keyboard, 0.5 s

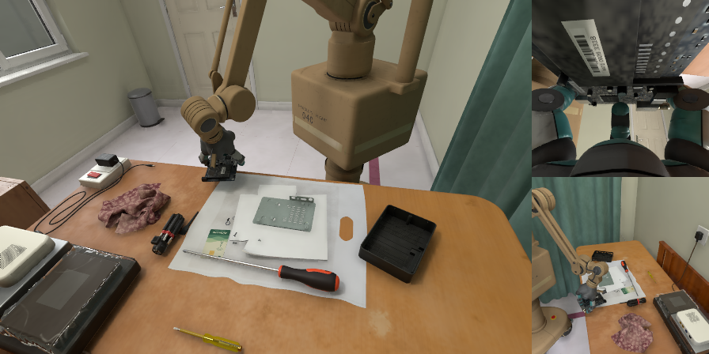R -176 447 699, 5 85 53, -82 -27 51, 60, tips 0 -63 120, 50 29 119, 1 -1 112. Camera 508, -6 62 78, 100 10 0

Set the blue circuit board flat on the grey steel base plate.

> d22 r5 s42 i1 q14 x15
